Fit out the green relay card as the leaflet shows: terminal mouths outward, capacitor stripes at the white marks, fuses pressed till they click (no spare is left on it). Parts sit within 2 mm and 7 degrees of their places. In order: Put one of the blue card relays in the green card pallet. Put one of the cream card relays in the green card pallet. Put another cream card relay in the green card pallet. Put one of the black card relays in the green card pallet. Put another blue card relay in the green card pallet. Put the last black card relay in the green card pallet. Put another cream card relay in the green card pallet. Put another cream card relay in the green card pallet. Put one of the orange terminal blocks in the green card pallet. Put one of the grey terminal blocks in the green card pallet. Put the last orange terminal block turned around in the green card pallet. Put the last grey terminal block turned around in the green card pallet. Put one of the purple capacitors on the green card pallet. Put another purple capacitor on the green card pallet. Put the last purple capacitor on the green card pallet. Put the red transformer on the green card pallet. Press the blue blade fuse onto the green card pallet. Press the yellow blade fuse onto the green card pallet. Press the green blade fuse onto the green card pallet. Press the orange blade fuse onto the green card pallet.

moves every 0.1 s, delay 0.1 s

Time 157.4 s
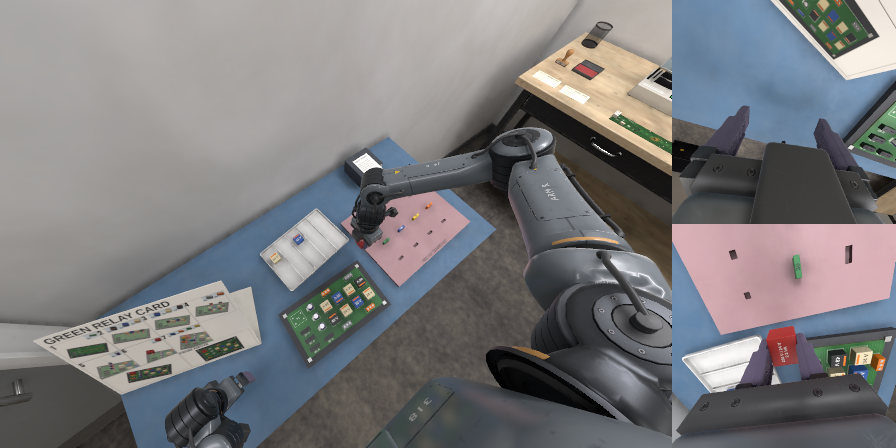C564 R518699324500600500560500420034e583594330 L434698219500600500567500574094e485647146

R455499450500501500500e454516500
R456500449e451516497
R456500450500501500500e448516493
R456500451e446516489
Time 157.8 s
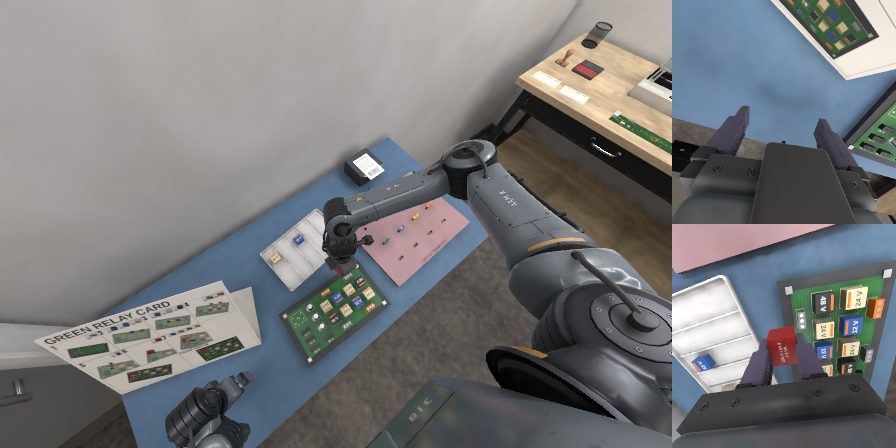C564 R499699302500600500559500419034e561601328 L434699219500600500567500574094e485647146

R455500451e440507487
R456499450500501500500e437499483
R456499452e437495478
R462503458499501500500e449500476
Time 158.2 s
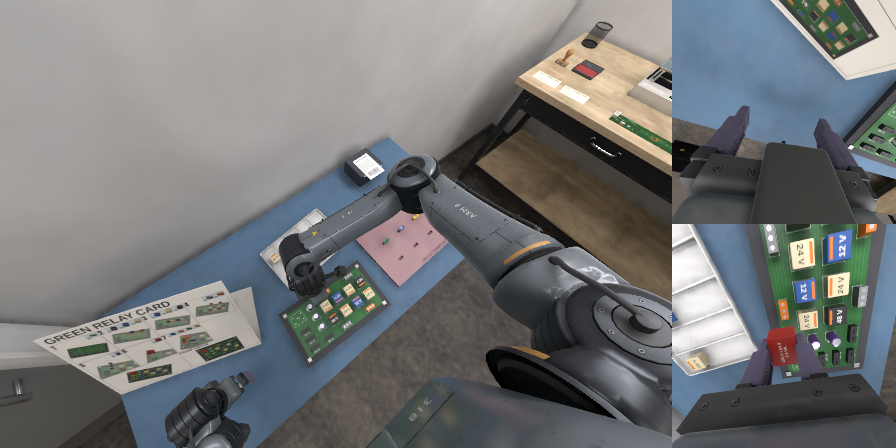C564 R479699280500600500558500419034e533603320 L433698219500600500567500574094e485647146

R469507465e462507475
R480516477
R489523488
R497522496
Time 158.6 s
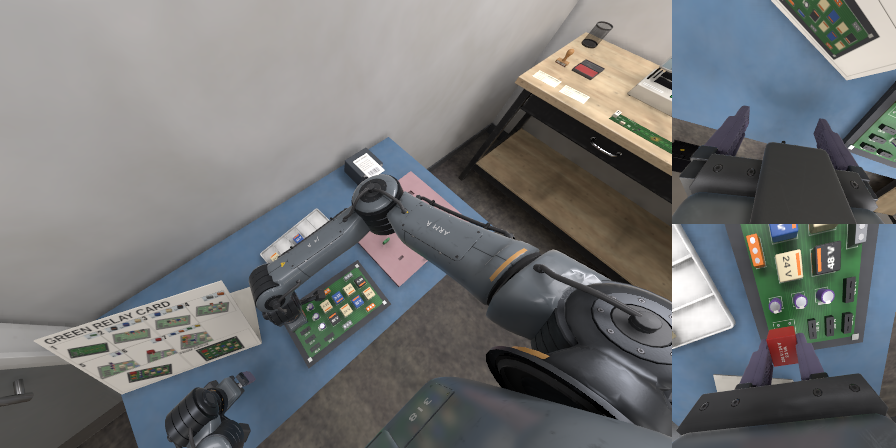C564 R469706269500600499558499418034e522607310 L434698219500600500567500574094e485647146

R500517500
R500509501
R500503500
hold
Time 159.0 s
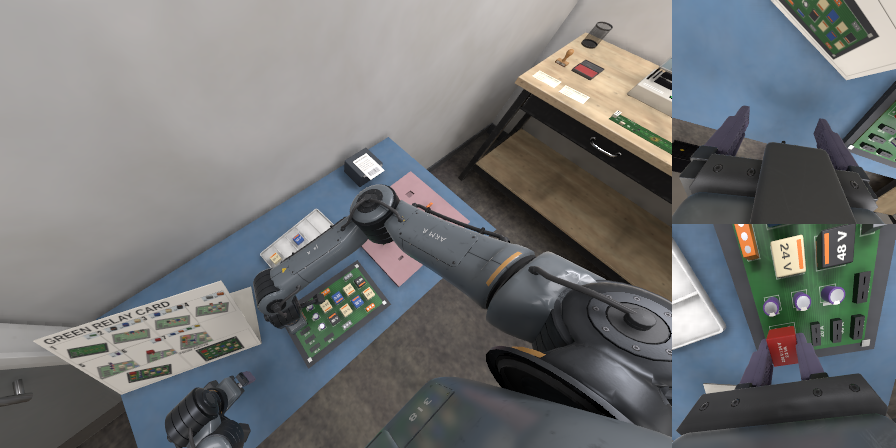C564 R469711268500600500558500418034e522610309 L434698219500600500567500574094e485647146

hold
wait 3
R500502500501501500500
R500504500
R500505499
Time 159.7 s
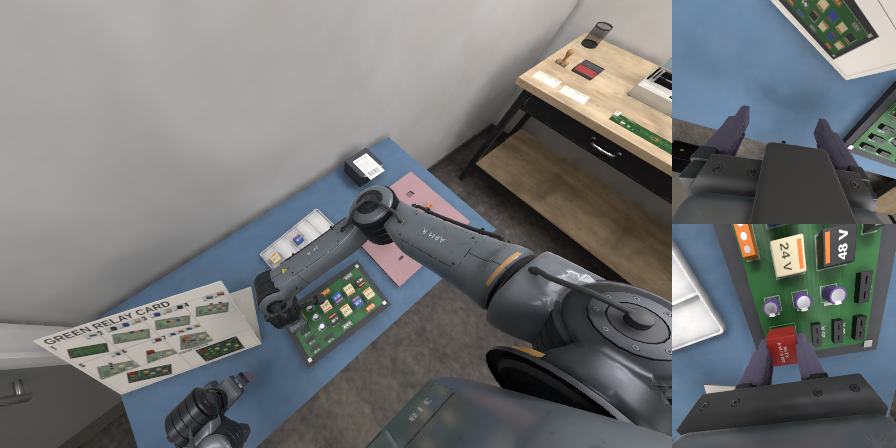C564 R469712268500600500557500418034e522610308 L434698219500600500567500574094e485647146

R500505500
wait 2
R500503499
R500501499
hold
R501501498
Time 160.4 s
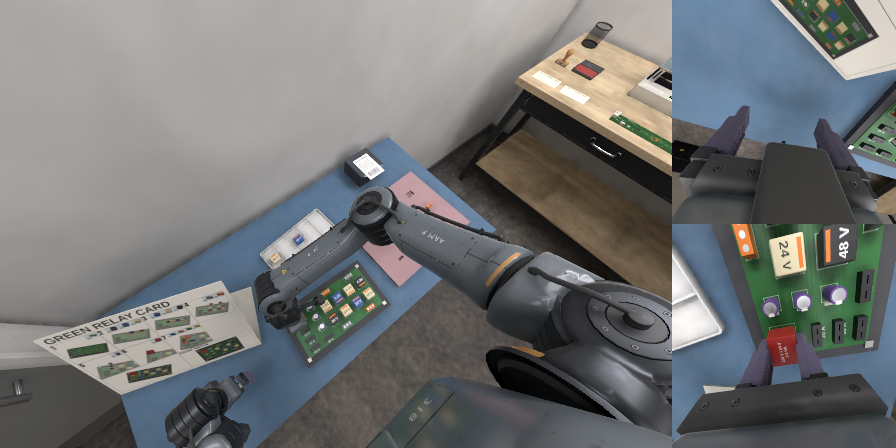C564 R469712268500600501557501418034e522610308 L434698219500600500567500574094e485647146

R501503498
R500505499
R500505500
hold
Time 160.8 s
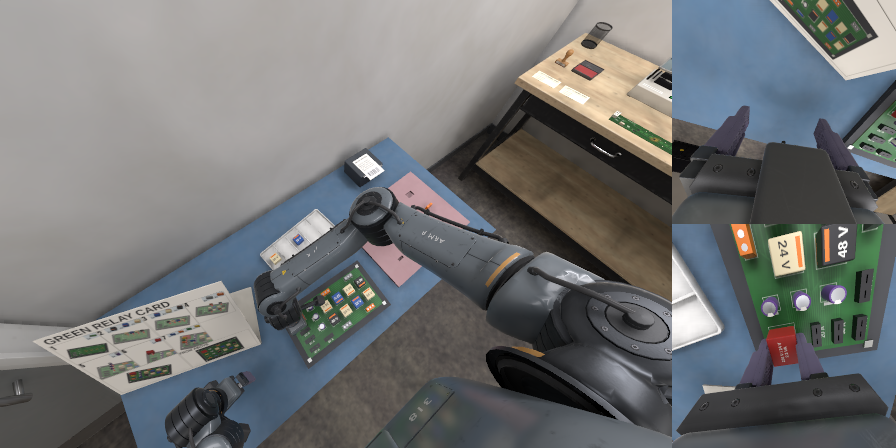C564 R469712268500600500557500418034e522610308 L434698219500600500567500574094e485647146

hold
R501502500
R501500500
R501500501
R501501502
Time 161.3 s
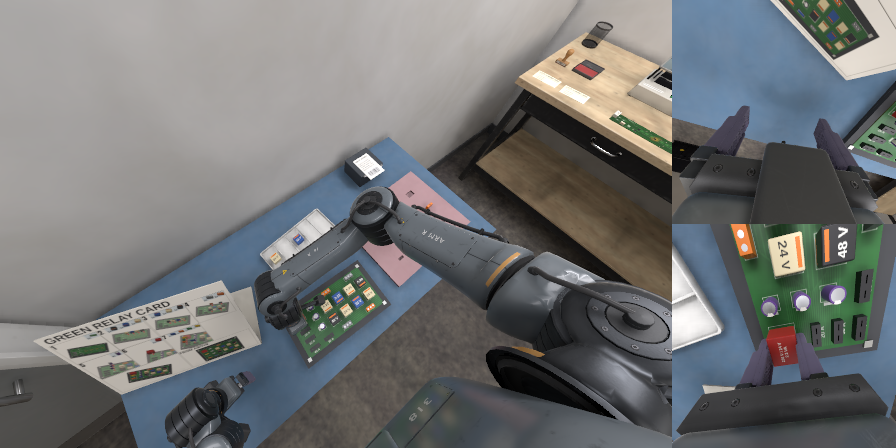C564 R469712268500600500557500418034e522610308 L434698219500600500567500574094e485647146

R499500501
R498500500
R498500499
R499499498
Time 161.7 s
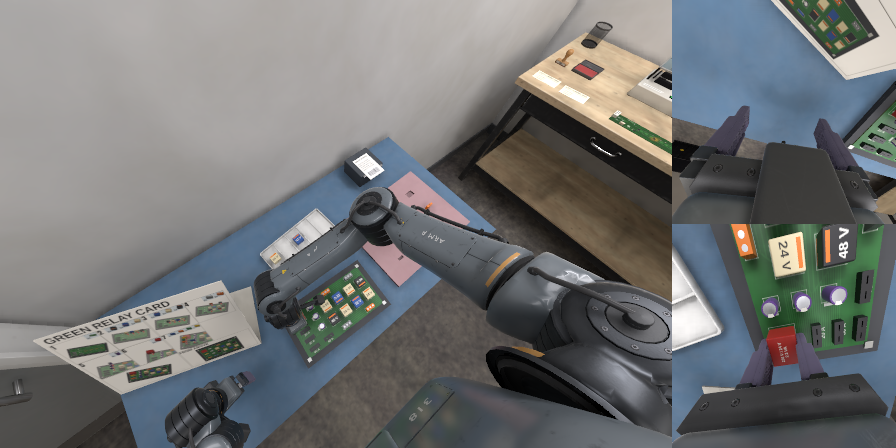C564 R469712268501600500557500418034e521610308 L434698219500600500567500574094e485647146

R500499498
R501500498
R501500500
R501500501
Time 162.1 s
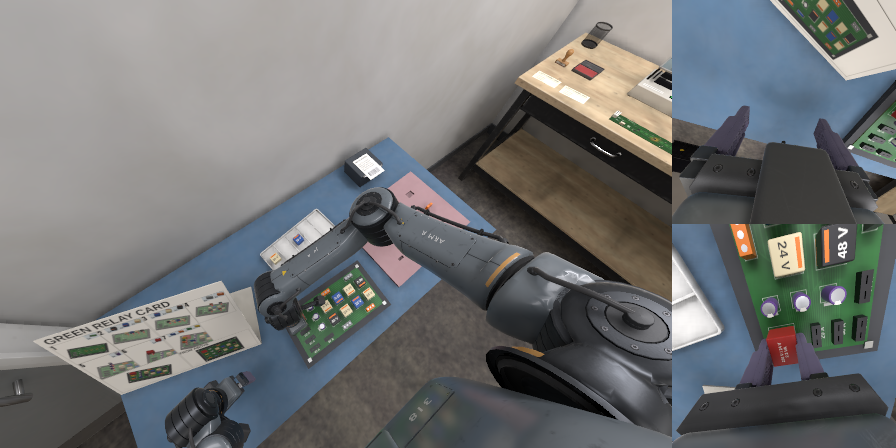C564 R469712268500600501557501418034e522611308 L433698219500600500567500574094e485647146

R500502501
R499504500
hold
hold
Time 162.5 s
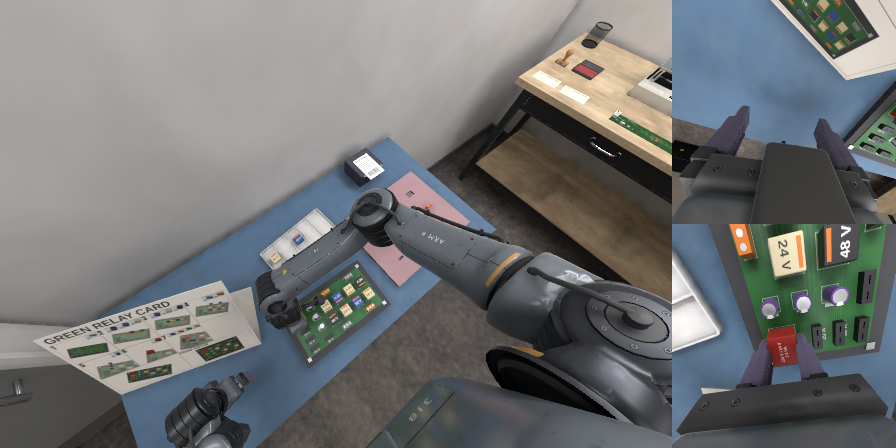C564 R469713268500600500557500418034e522611308 L434698219500600500567500574094e485647146

hold
R500501500500500500510
R500501500500500500508
hold
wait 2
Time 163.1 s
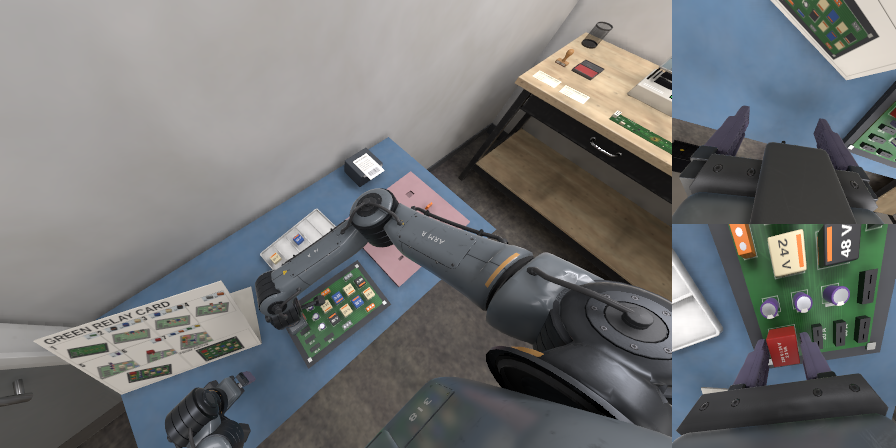C564 R469713268500600500557500418042e522611308 L434698219500600500567500574094e485647146

hold
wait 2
R500494500
R501486500
R505477505
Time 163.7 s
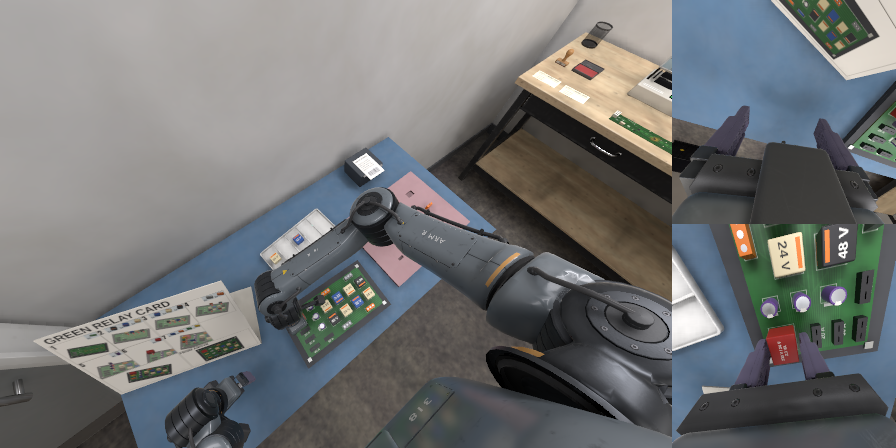C564 R469710268500600500557500418042e522610309 L434698219500600500567500574094e485647146

R513472512500499500500e511483519
R528481525e527483527
R541493535500499500481e543488530
R548500539e551490529
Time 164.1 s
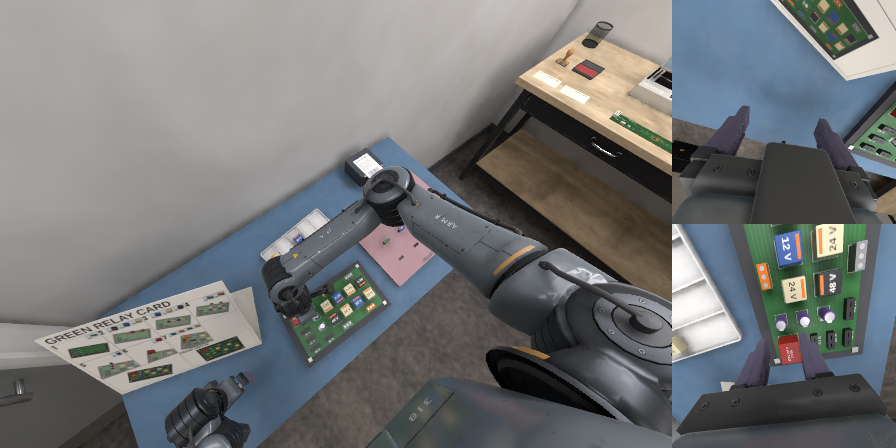C564 R481702278499600501558501419042e534604320 L434698220500600500567500574094e485647146

R549501541500499500500e554489525
R548501541500499500500e556487521
R548501541500499500500
R548501540500499499500
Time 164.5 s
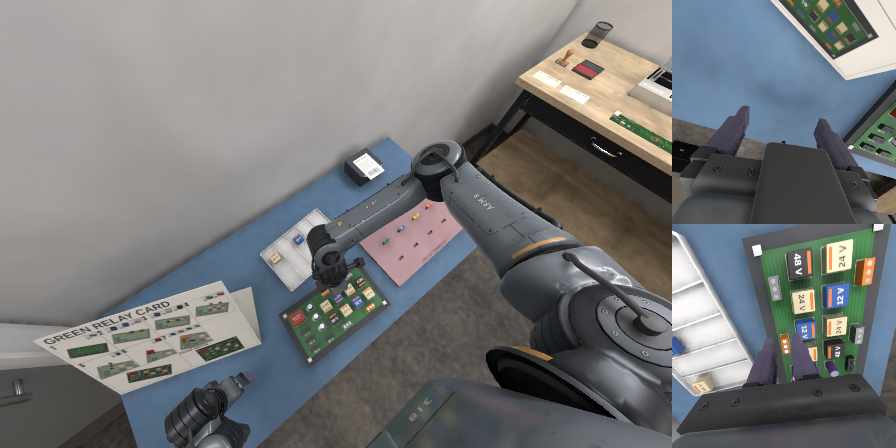C564 R502702297499600501559501419023e559598329 L434698219500600500567500574094e485647146

R548501540500498499500
R548501540
R548501540500499500500e551482499
R547501541e547481496
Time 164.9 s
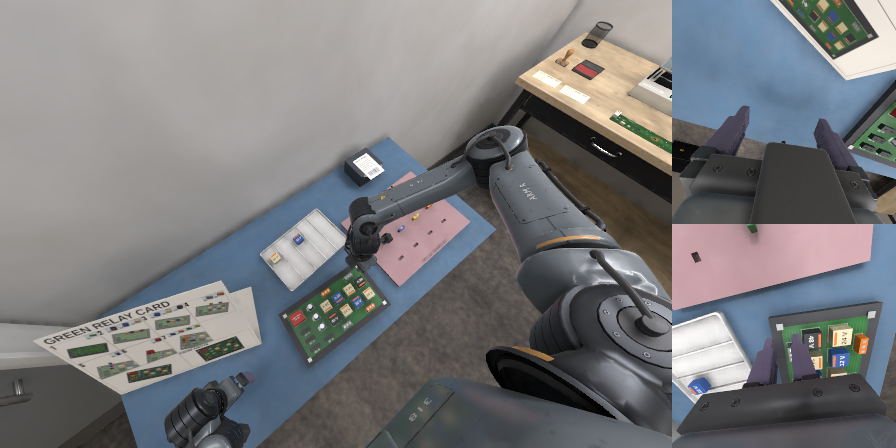C564 R524703315500600501561500421023e583591331 L434698219500600500567500574094e485647146

R547500541500499500500e544484492
R548501540e541486490
R548501540500499500500e536487489
R546501540e530490489
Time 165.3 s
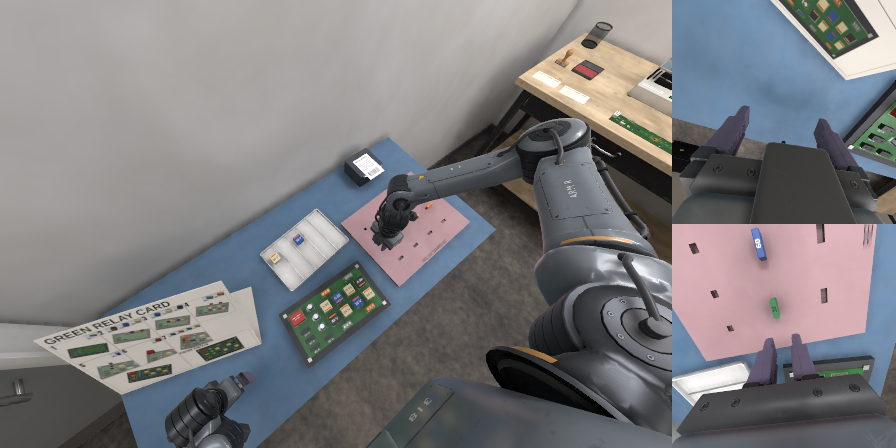C564 R545703333500600500562500422023e601585327 L434699219500600500567500574094e485647146

R544502538500499500500e524491490
R536507531
R527512523500499500500
R515515512
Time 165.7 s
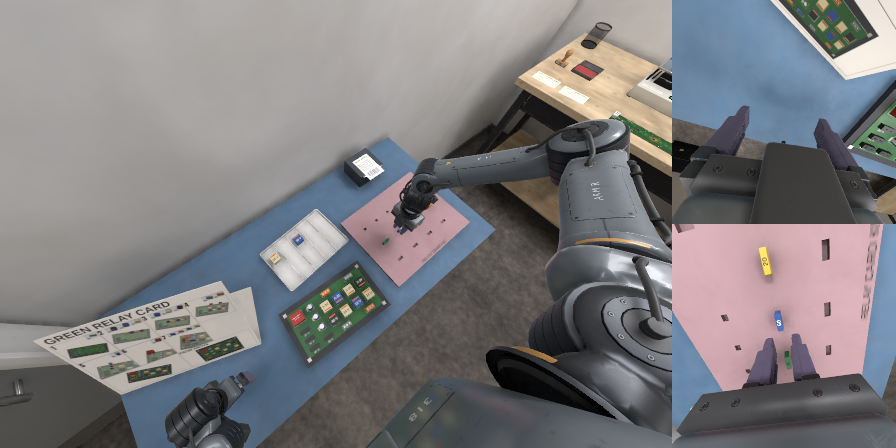C564 R561706347500600500564500423023e607583324 L434699219500600500567500574094e485647146

R505513504
R501508501
hold
hold
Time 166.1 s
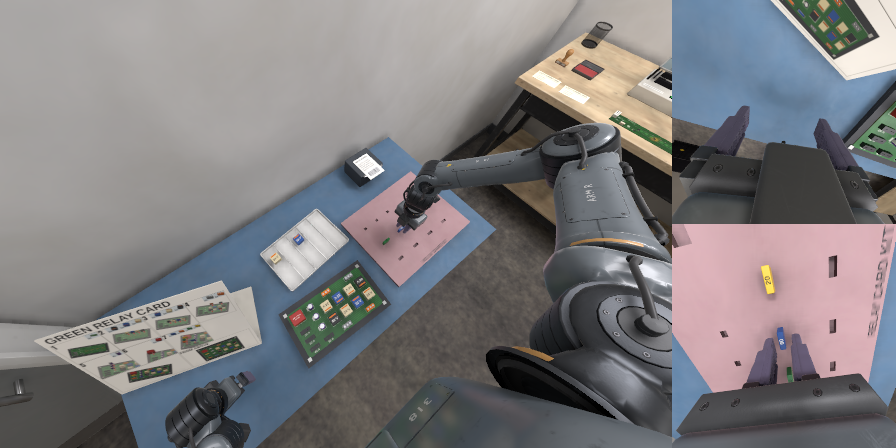C564 R563710349500600500564500423023e606585324 L434699219500600500567500574094e485647146

R499500499
hold
hold
hold
R500503500
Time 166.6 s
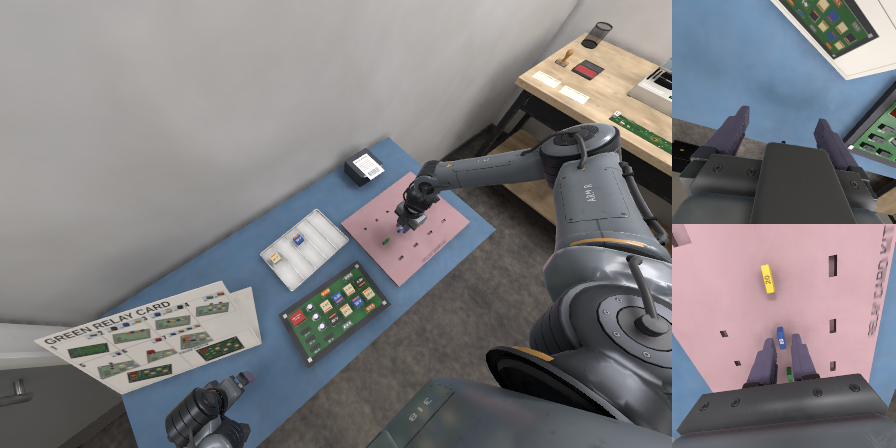C564 R563710348500600500564500423023e606585324 L434699219500600500567500574094e485647146

R499507501
R499511501
R499512501
R499511501
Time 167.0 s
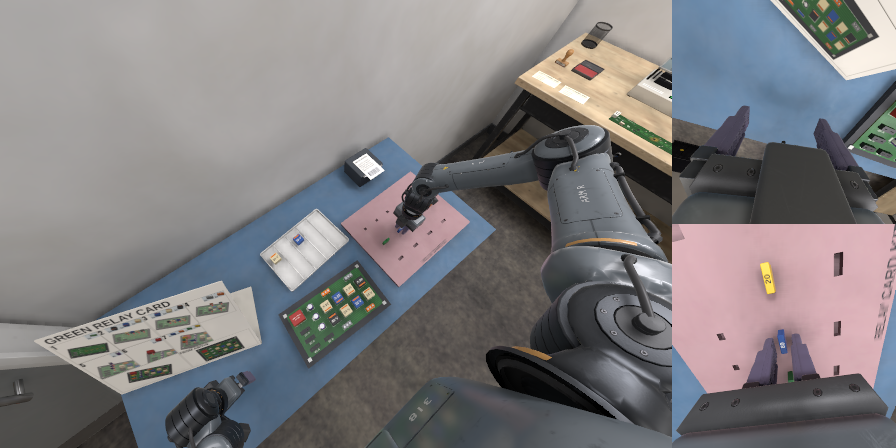C564 R562714349500600500564500423023e604587325 L434699219500600500567500574094e485647146

R499509501
hold
hold
R500500501500500500477
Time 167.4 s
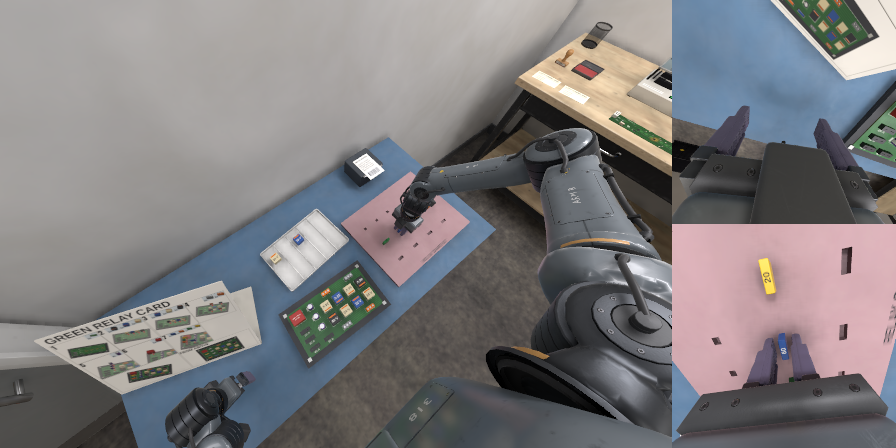C564 R562717349500600500564500423023e602589325 L434699219500600500567500574094e485647146

hold
hold
hold
hold
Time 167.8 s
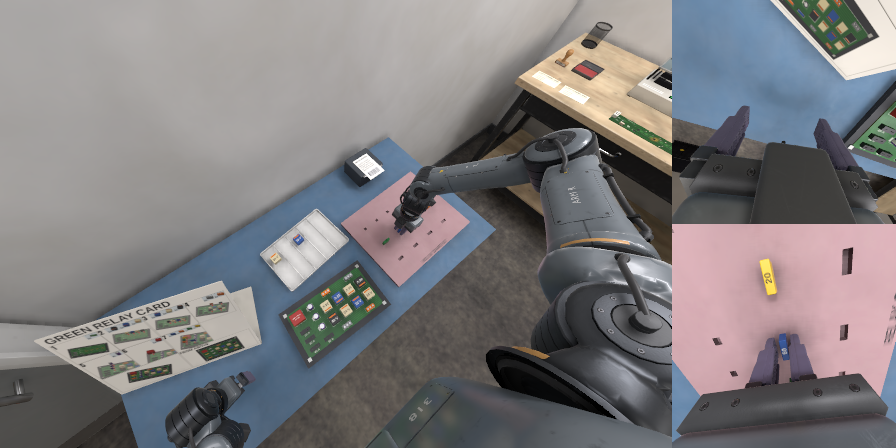C564 R562717349500600500564500423009e602589325 L434699219500600500567500574094e485647146

hold
hold
hold
R500494500
R500485500
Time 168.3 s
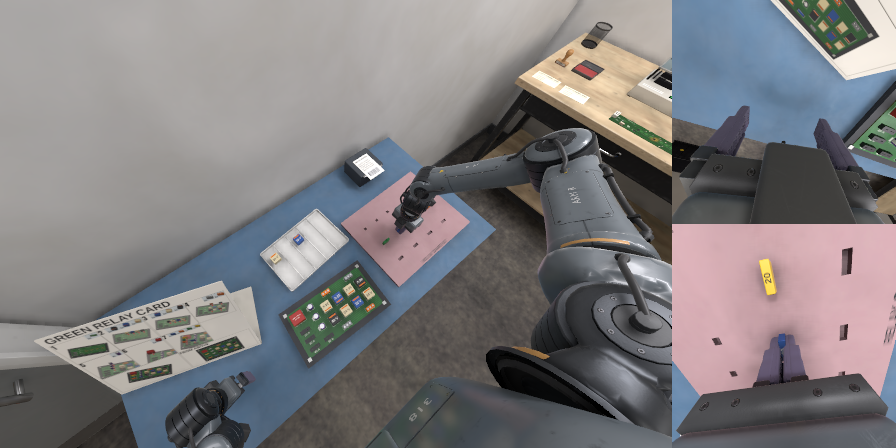C564 R562716349500600500564500423008e603588325 L433699219500600500567500574094e485647146

R499473499
R496465494
R484470478500501500500e510485498
R472481460
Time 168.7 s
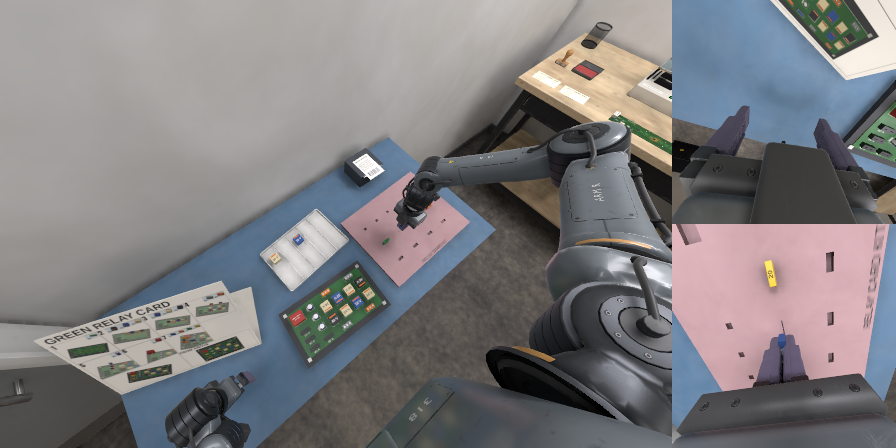C564 R559703345500600501563501422008e609582323 L434699220500600500567500574094e485647146

R464491450500501500500
R463498448
R463500448499501500500
R462500448e466512512
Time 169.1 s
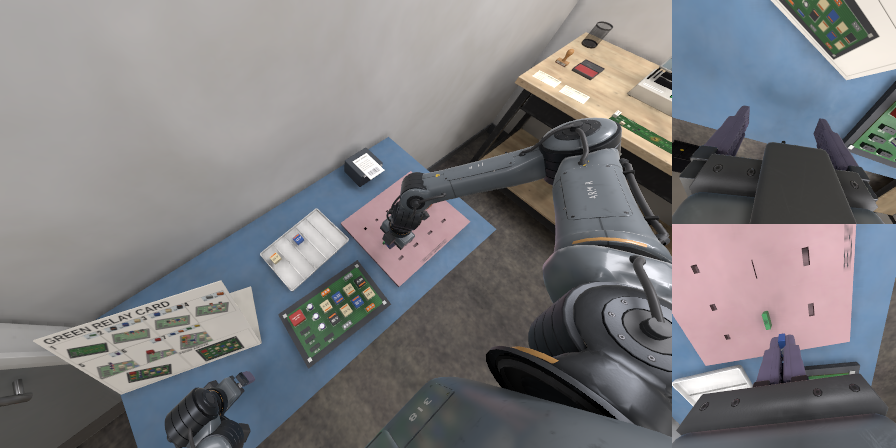C564 R543700322500600501562501421008e602585326 L434698220500600500567500574094e485647146

R462500448500501500500
R462500448500501500500
R463501448499501500500
R463500448499501500500e445521503
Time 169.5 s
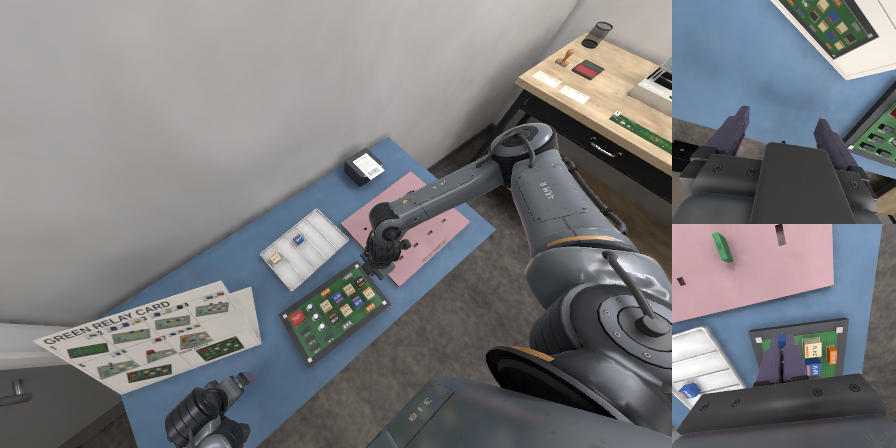C564 R526700299500600500561500421008e582593330 L434698219500600500567500574094e485647146

R463500448500501500500e439521498
R462500448500502500500e436522492
R463500448
R464500449500501500500
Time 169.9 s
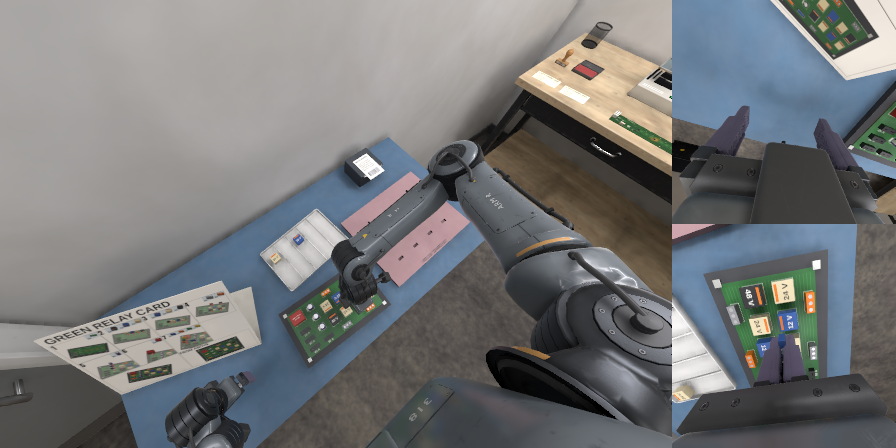C564 R509700275500600500559500419008e555603327 L434699219500600500567500574094e485647146

R465501452500501500500e437513476
R469504457500501500500e441505476
R478511470e461507478
R488519482
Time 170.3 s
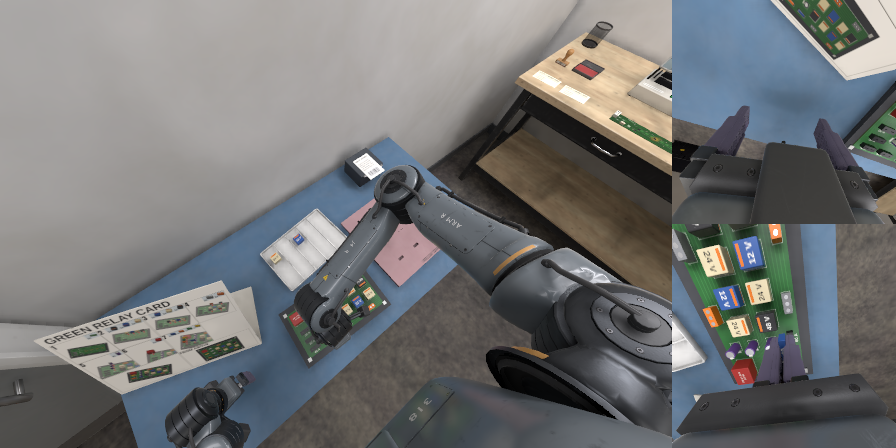C564 R496703257500600500558500419008e531608316 L433698219500600500567500574094e485647146

R495519492
R498515497
R499508500
hold
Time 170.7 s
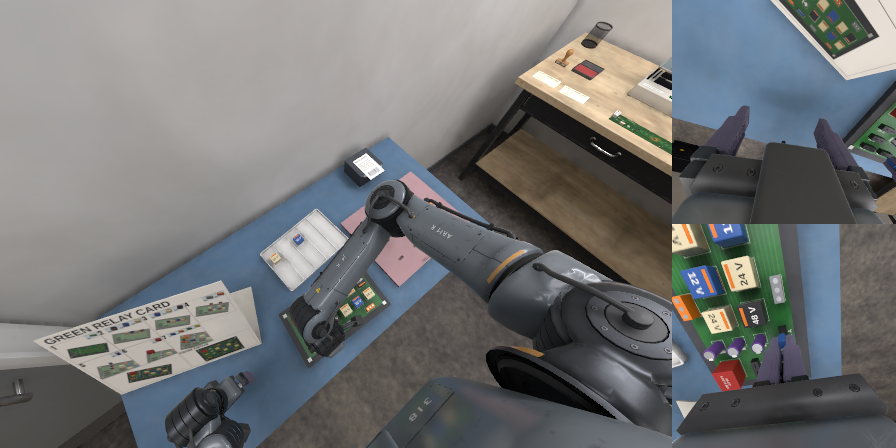C564 R495709254500600500558500419008e530612313 L434698219500600500567500574094e485647146

hold
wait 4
R500502500500501500500
R499505500
R500506500
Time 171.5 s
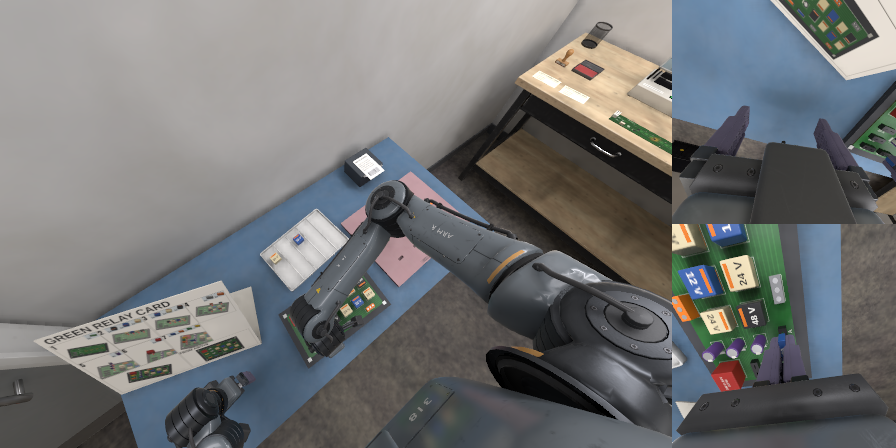C564 R495710254500600500557500418008e530612313 L434698219500600500567500574094e485647146

R500506500
R500505500
hold
hold
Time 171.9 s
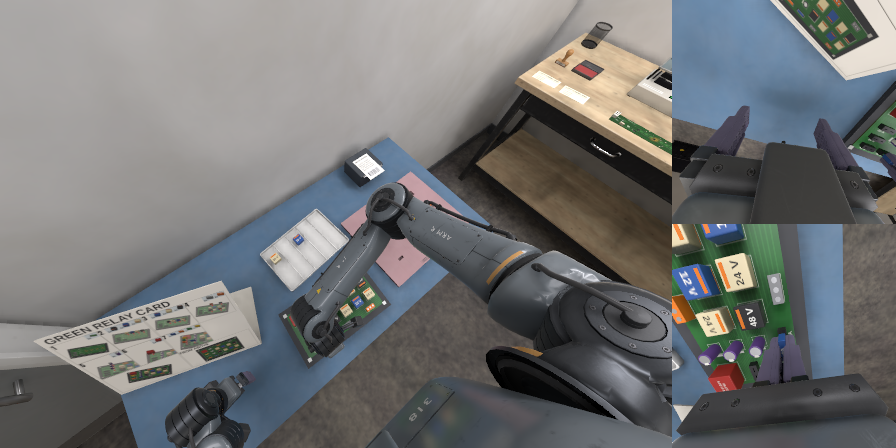C564 R495711254500600500557500418008e530613312 L434699219500600500567500574094e485647146

R500505501
R500508501
R500509501
R500509501
hold
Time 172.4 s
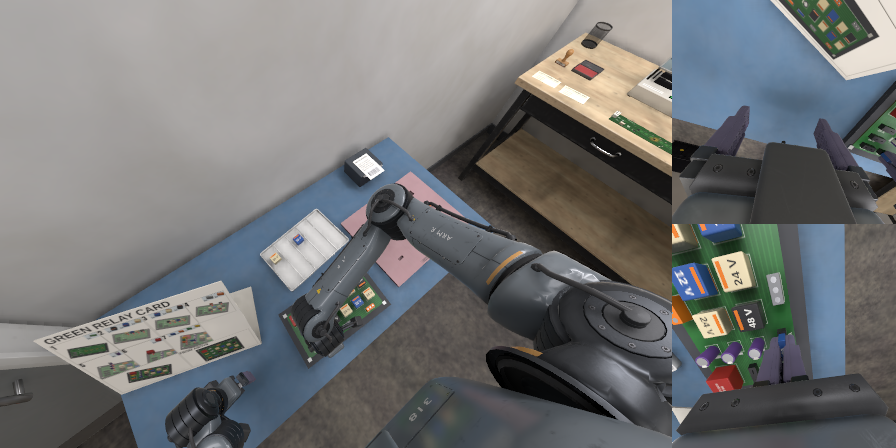C564 R494712254500600500557500418008e531613312 L434699219500600500567500574094e485647146

hold
R500504501
R500502501501500500510
R500501501501500500508
hold
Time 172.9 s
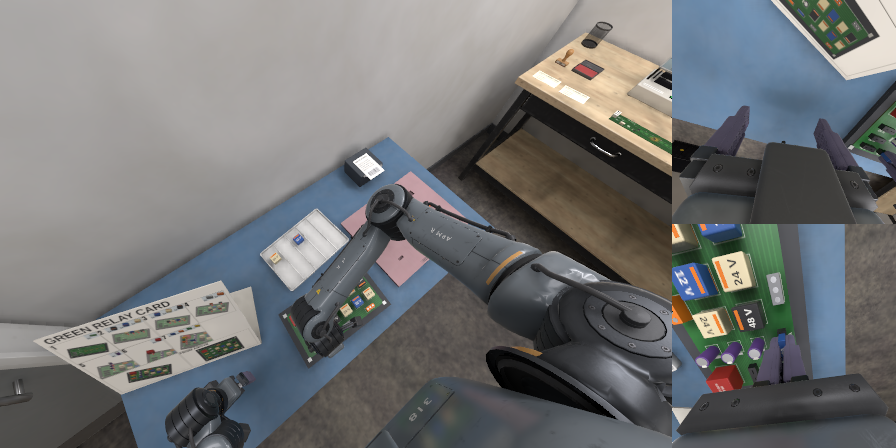C564 R494712254500600500557500418008e530613312 L434698219500600500567500574094e485647146

hold
R500501501500500500500
hold
hold
hold
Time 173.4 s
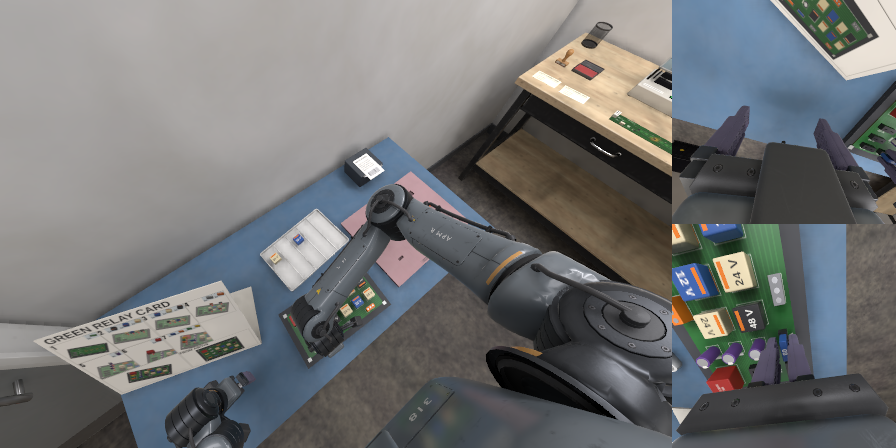C564 R494713255500600500557500418016e531613312 L434698219500600500567500574094e485647146

R500494500
R501487501
R504478506
R510472513e507481516
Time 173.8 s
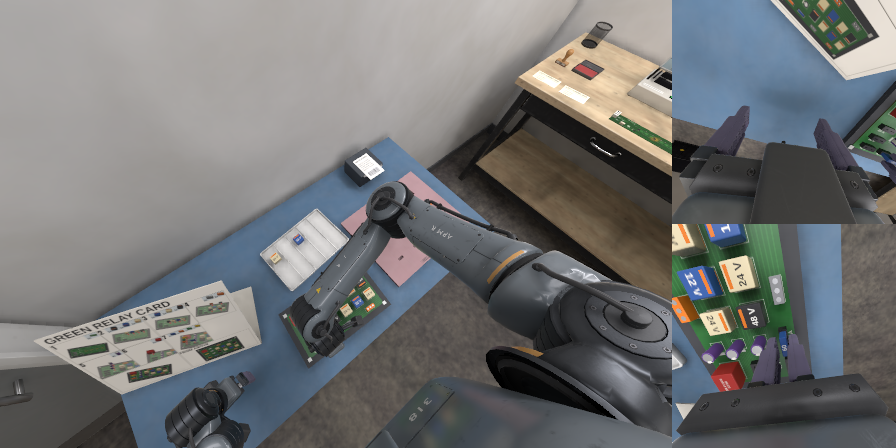C564 R495707255500600500557500418016e531611314 L433698219500600500567500574094e485647146

R522481528e525479525
R533493542500499500508
R539499548
R539501549500499500500
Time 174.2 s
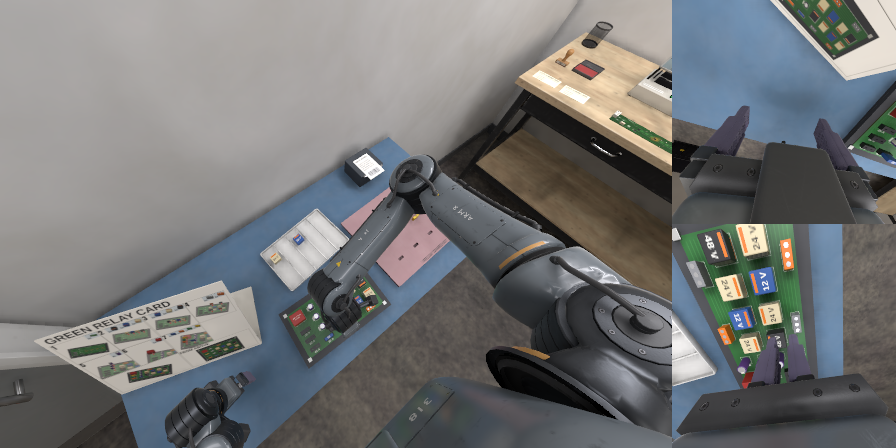C564 R508701272500600500558501419016e549602326 L434698220500600500567500574094e485647146

R538502549e561478517
R539501549500499500500
R538501549500499500500
R538501548500499500500
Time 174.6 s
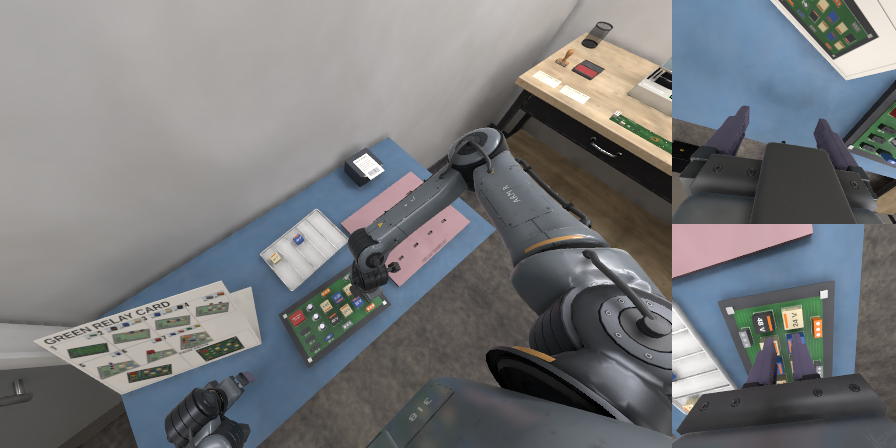C564 R525702294500600500559500420024e577592331 L434698220500600500567500574094e485647146

R539501548500499500500
R539501549500499500500e546480492
R538501549500499500500e538481491
R538501550500499500500
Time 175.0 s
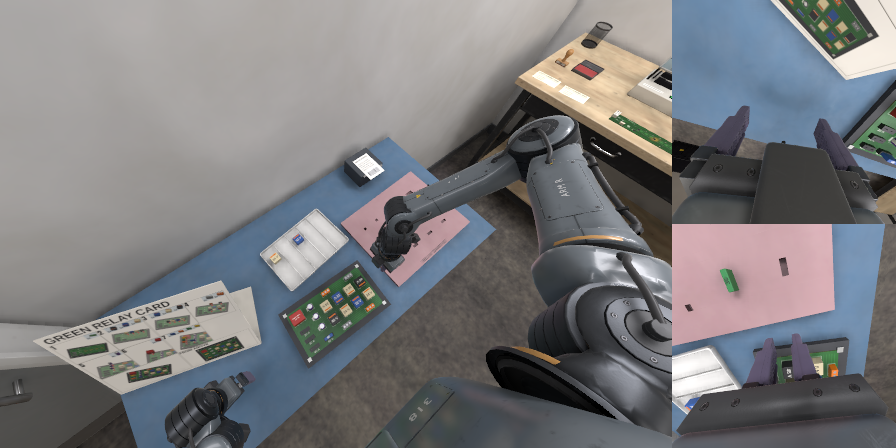C564 R542702316500600500561500421024e598584328 L434698220500600500567500574094e485647146

R538501549500499500500
R539501548500499500500
R538501548500499500500
R538501549501499500500
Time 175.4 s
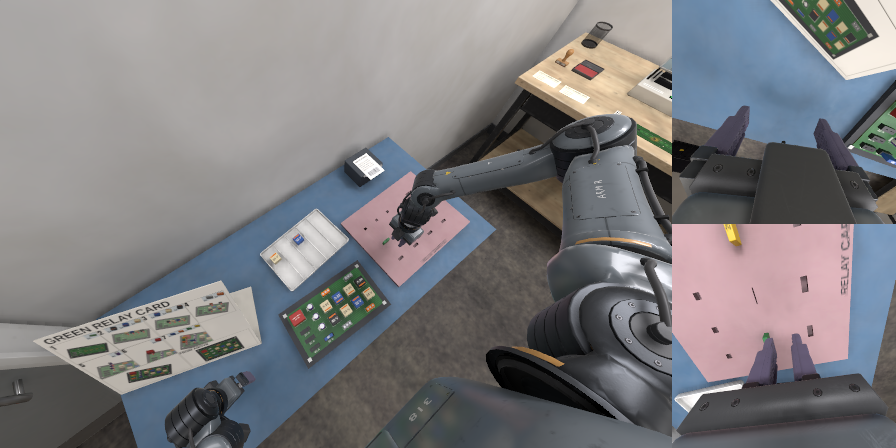C564 R559703338500600500562500422024e610580323 L434698219500600500567500574094e485647146

R537501548501499500500e505495498
R536502545500499499500
R529506538
R521513527500499500500e495510501
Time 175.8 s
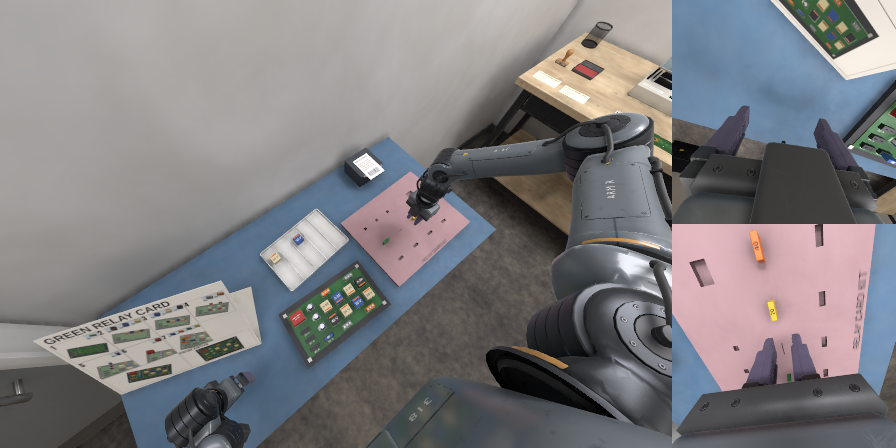C564 R575704358500600500563500422024e610579323 L434698220500600500567500574094e485647146

R511515514
R505514505
hold
R500502500
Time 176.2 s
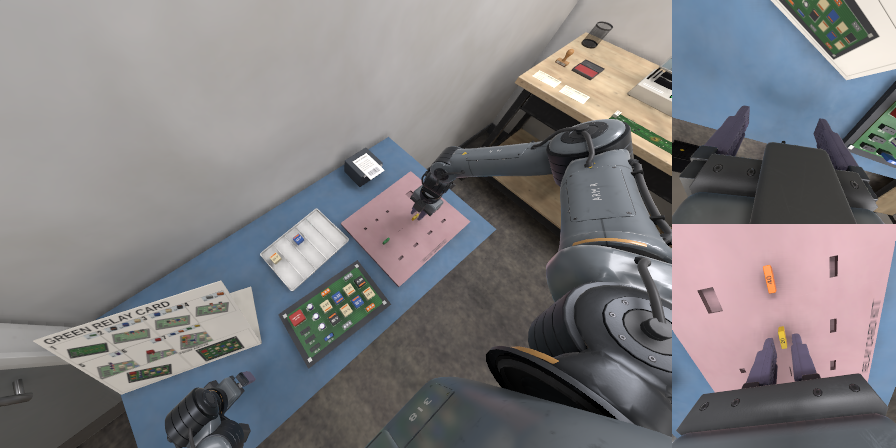C564 R578710362500600500564500423024e608583324 L433698219500600500567500574094e485647146

hold
hold
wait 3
R499504500
R499507500
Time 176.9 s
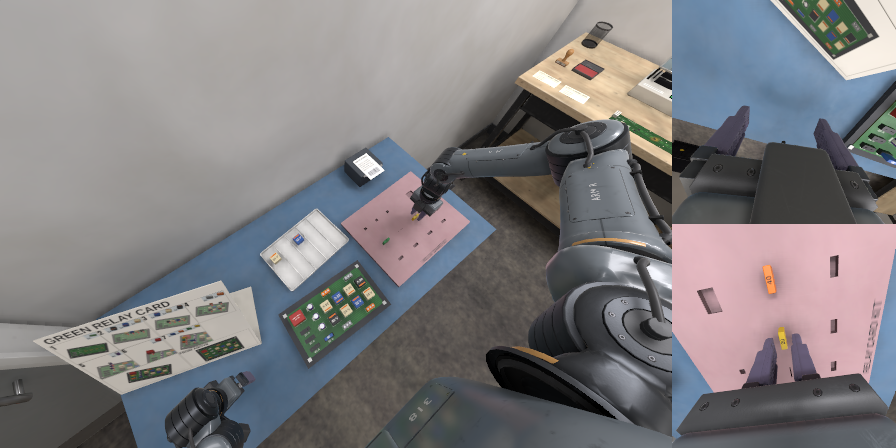C564 R578710362500600500564500423024e607583324 L434698219500600500567500574094e485647146

R500511500
R500512501
R499511500
R499508501501500500500
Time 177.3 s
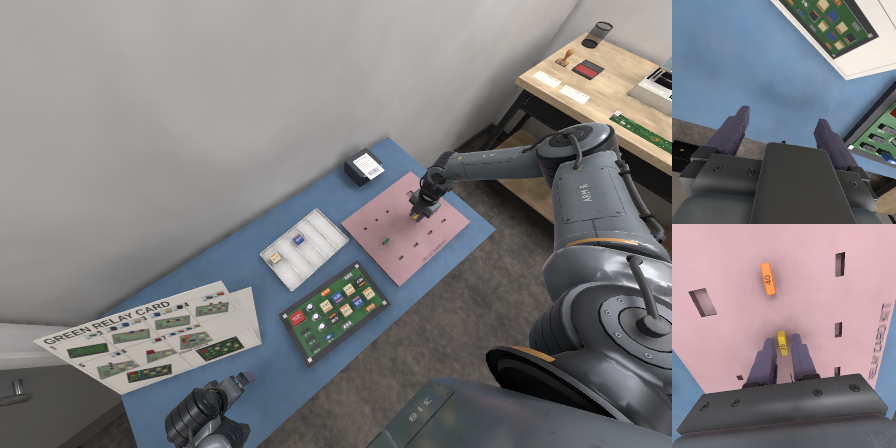C564 R578715362500600500564500423024e605586324 L434698219500600500567500574094e485647146

R500505500
hold
hold
R500499501500500500476
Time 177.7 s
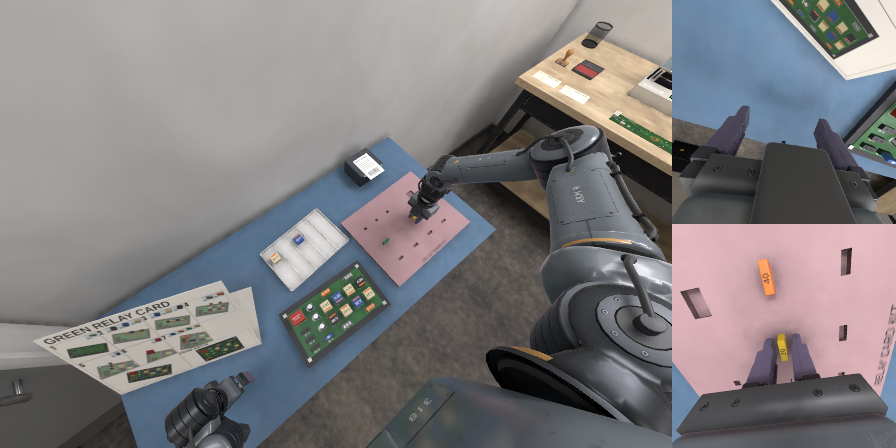C564 R577716362500600500564500423024e604587324 L434698219500600500567500574094e485647146

hold
R500500500
hold
hold
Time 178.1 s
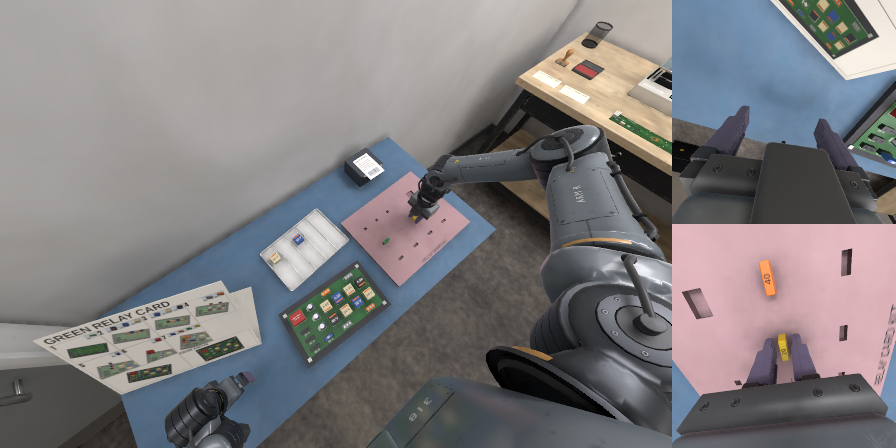C564 R577716362500600500564500423016e604587324 L434698219500600500567500574094e485647146

hold
hold
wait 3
R500494500
R500485500
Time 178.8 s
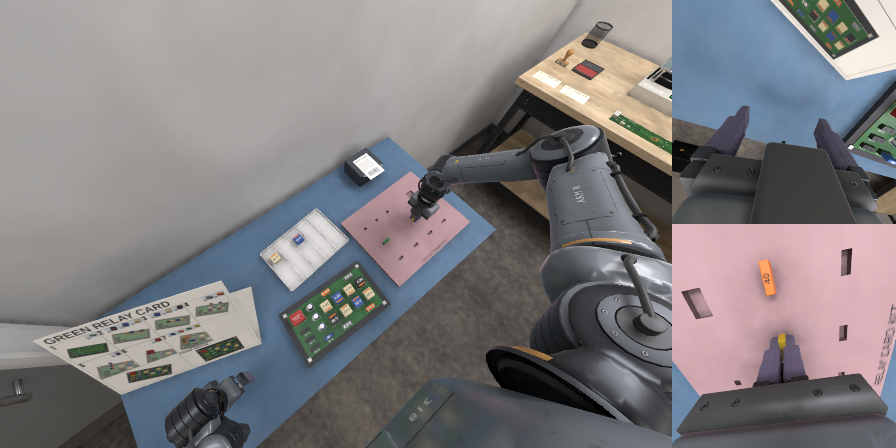C564 R577716362500600500564500423008e605586324 L434698219500600500567500574094e485647146

R499473499
R495465495
R480470480
R465481465499501500500
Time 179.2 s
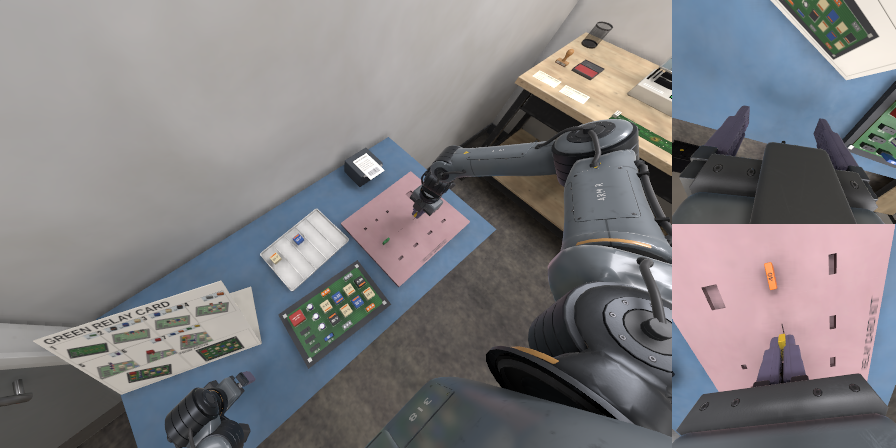C564 R576704360500600501564501423008e612580322 L434698220500600500567500574094e485647146

R456492457e494498504
R455498455500501500500e486502508
R455500455500501500500e481505510
R455501454499501500500
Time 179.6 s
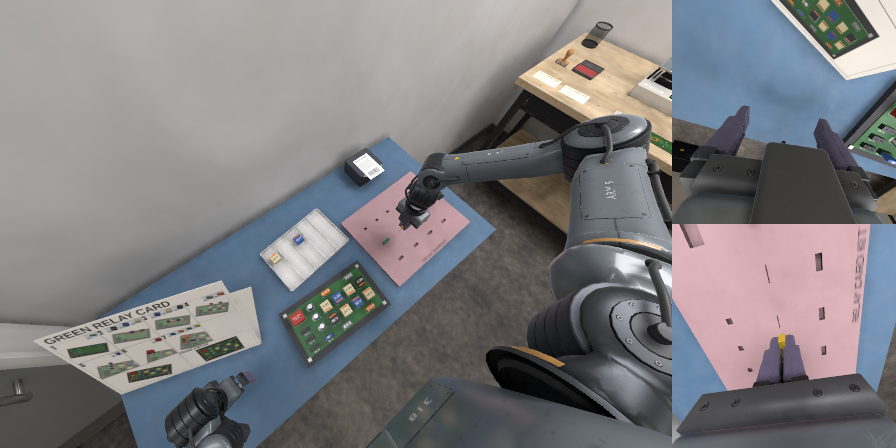C564 R557700341500600501562501422008e607580324 L434698220500600500567500574094e485647146

R454501454
R454500455500501500500
R455500455
R455500455499501500500e453514511
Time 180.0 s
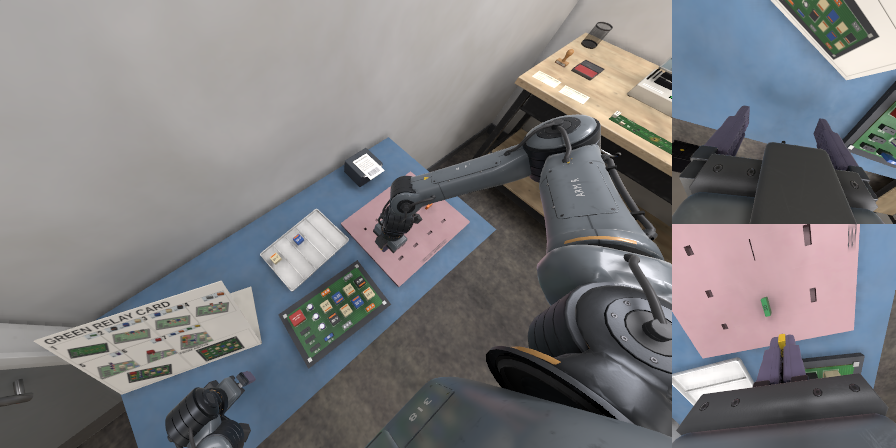C564 R536700320500600501561500421008e592587329 L434699219500600500567500574094e485647146

R455500455e448514509
R454500455500501500500e445517504
R455501455e442518499
R454501455500501500500
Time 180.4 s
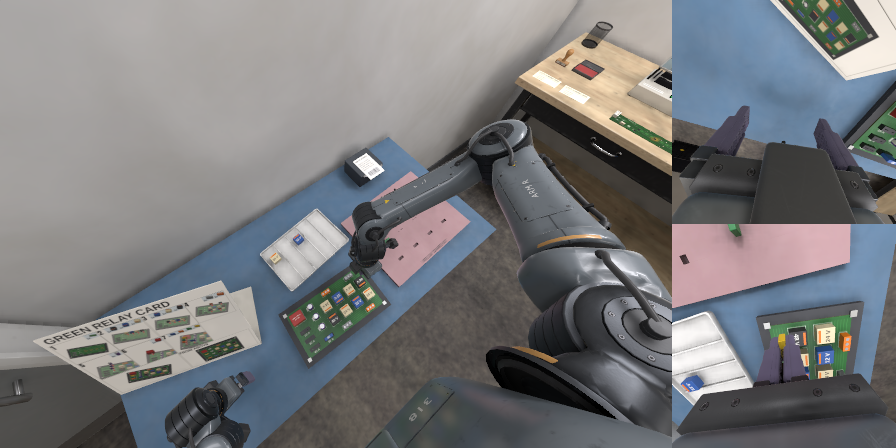C564 R516700300500600500560500420008e568593331 L434698219500600500567500574094e485647146

R455500455
R455500455500501500500
R455500455e440514478
R455500455500501500500e442512474
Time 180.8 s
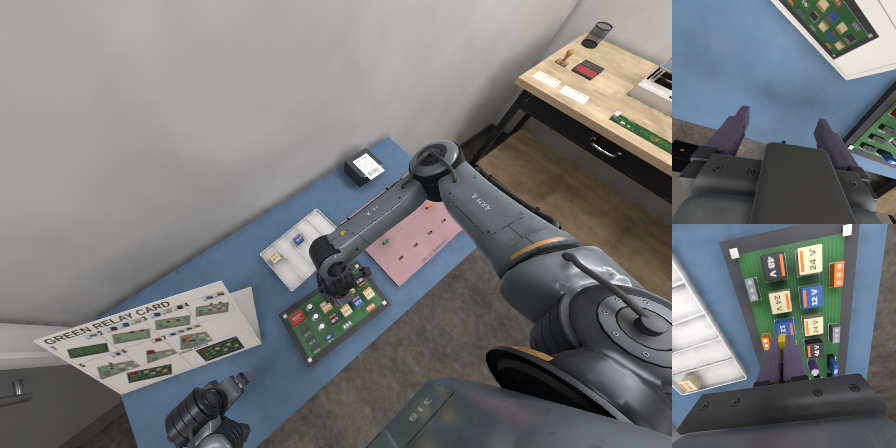C564 R496701279500600500559500419008e541602324 L434698219500600500567500574094e485647146

R458501458e449511471
R464504463500501500500e458510471
R474511473
R483519484
